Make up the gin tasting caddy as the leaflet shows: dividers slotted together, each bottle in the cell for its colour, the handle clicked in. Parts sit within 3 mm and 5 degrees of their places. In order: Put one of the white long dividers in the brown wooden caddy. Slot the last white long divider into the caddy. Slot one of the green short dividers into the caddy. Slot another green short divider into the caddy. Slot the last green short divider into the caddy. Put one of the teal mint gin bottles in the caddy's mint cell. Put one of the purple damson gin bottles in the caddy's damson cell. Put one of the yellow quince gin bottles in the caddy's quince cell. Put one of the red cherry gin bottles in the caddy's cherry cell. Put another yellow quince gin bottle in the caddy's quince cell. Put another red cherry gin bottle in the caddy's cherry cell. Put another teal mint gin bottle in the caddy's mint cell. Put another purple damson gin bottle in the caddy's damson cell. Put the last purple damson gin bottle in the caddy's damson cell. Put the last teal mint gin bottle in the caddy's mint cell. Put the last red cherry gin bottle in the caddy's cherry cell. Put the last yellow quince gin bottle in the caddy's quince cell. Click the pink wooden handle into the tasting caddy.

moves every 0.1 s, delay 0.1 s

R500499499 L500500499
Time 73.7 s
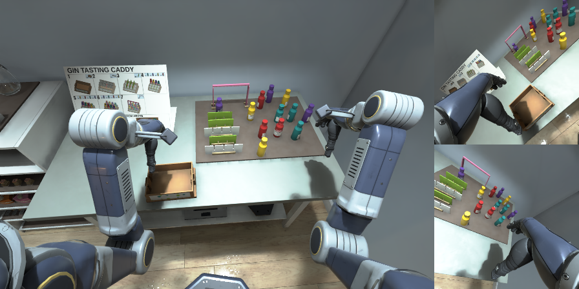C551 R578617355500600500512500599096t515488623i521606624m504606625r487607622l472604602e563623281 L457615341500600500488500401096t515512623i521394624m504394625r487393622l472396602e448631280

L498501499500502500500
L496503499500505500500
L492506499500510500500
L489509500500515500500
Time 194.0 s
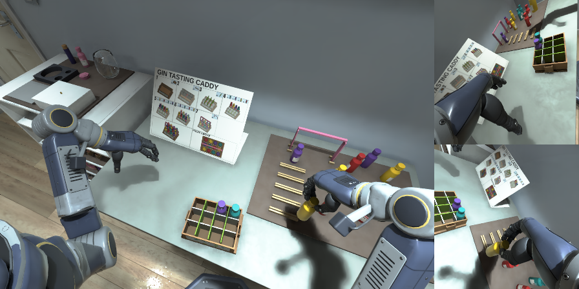C551 R557618299499600501469499595016t515532624i523562625m506562625r490542556l478542551e561631235 L437629334500600500408500461096t515512623i521394624m504394625r487393622l472396602e429624271

R453499508501492501500
R453499509501492501500
R452498508501492501500
R452499507501492501500
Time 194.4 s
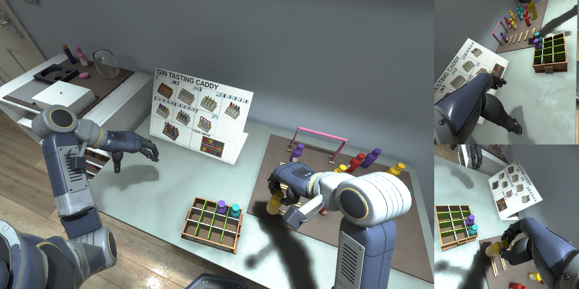C551 R536618303499600502458498591016t515532624i523562625m506562625r490542556l478542551e562631239 L437629334500600500408500461096t515512623i521394624m504394625r487393622l472396602e429624271

R453500507501492501500e510494526
R454500508501492501500
R454500509501492501500
R453499509501491501500
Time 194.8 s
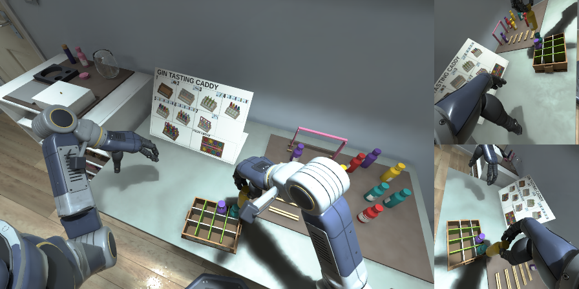C551 R516618307499600502447497585016t515532624i523562625m506562625r490542556l478542551e566628251 L437629334500600500408500461096t515512623i521394624m504394625r487393622l472396602e429624271

R453498509501492501500
R462503507501493501500
R473511505501495501500
R486517502
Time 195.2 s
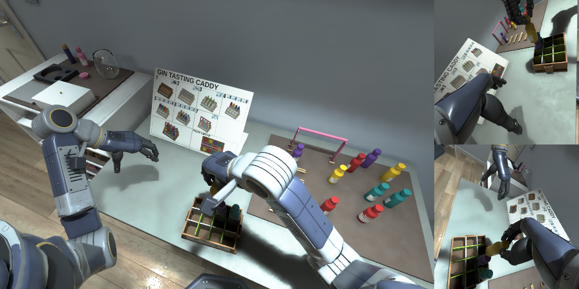C551 R497619311498600503437496578016t515532624i523562625m506562625r490542556l478542551e564624264 L437629334500600500408500461096t515512623i521394624m504394625r487393622l472396602e429624270

R496519500500499501500
R501518500
R502517500
R501513500
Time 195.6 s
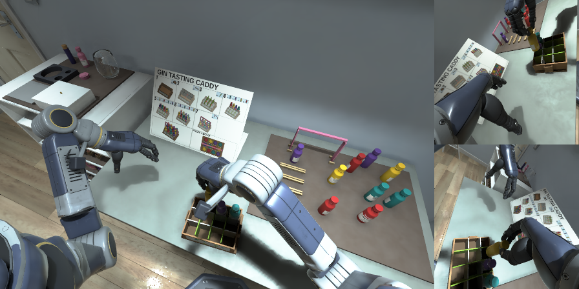C551 R495627311497600503436496577016t515532624i523562625m506562625r490542556l478542551e563626259 L437629334500600500408500461096t515512623i521394624m504394625r487393622l472396602e429624271

R501509500
R501505499
R501501499
hold
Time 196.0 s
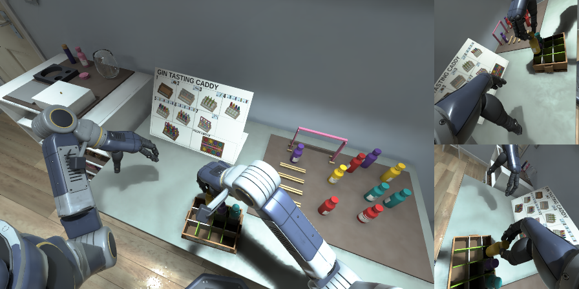C551 R495631311497600503436496577016t514532624i523562625m506562625r490542556l478542551e563628254 L437629334500600500408500461096t515512623i521394624m504394625r487393622l472396602e429624270

hold
R501500499
R501502499
R501503499499500500500
R501504499
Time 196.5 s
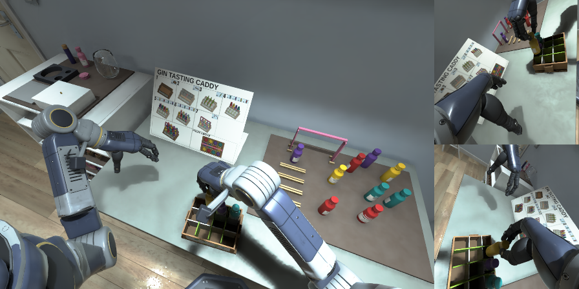C551 R495632312497600503436496577016t514532624i523562625m506562625r490542556l478542551e563628253 L437629334500600500408500461096t515512623i521394624m504394625r487393622l472396602e429624270

R501506499
R500509499
R500512499
R500515499
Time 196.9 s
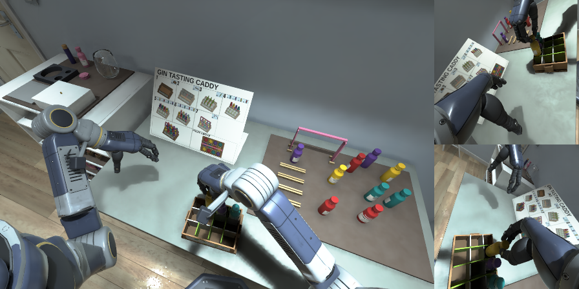C551 R495635312497600502436497577016t514532624i523562625m506562625r490542556l478542551e563629251 L437629334500600500408500461096t515512623i521394624m504394625r487393622l472396602e429624270

R501516499
R501517499
R501516499
R501514499
